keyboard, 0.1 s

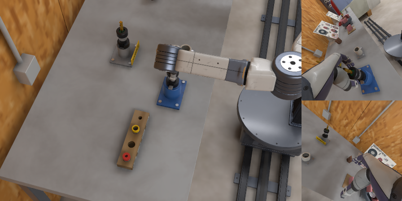R 213 887 1122, 0 100 0, -97 0 26, 96, tips 15 -12 123, 21 106 124, 4 106 125, -13 107 122, -28 104 102. L 52 1039 753, 0 100 -1, -7 -1 -100, 47, tips 15 -16 125, 23 -77 125, 6 -78 125, -10 -41 64, -22 -39 59. Camera 1184, -2 85 52, 100 2 0

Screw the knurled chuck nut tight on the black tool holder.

L> w1 q11
